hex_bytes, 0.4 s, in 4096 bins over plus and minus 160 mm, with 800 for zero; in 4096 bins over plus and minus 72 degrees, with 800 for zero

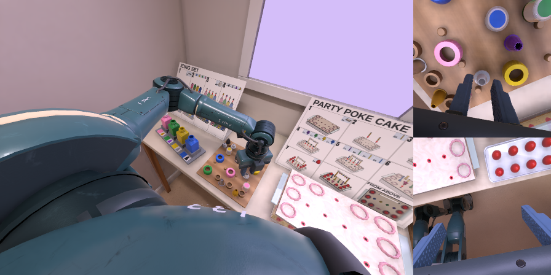R 451 240 -89, 0 100 0, 79 0 -62, 110. L 160 482 278, 0 100 0, 98 0 20, 27. Base. Head 38 46. Camera 533, 0 72 69, 100 0 0

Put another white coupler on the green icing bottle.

8008008008008008000007FD7EF8A4800800800C0C800800800800800
